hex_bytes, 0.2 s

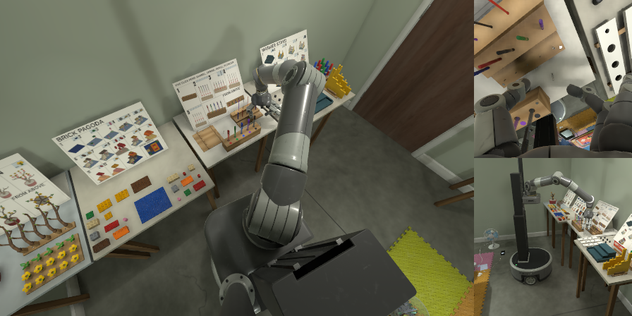R 146 847 801, 8 100 2, 100 -8 1, 68, tips 0 -56 176, 30 125 157, 0 35 164, -30 124 157. Base. Head -25 60. Camera 1703, 0 87 50, 100 0 0

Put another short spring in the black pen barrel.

800800800800800800AC98008537B58008008008007AC7FD800800800800800800800800
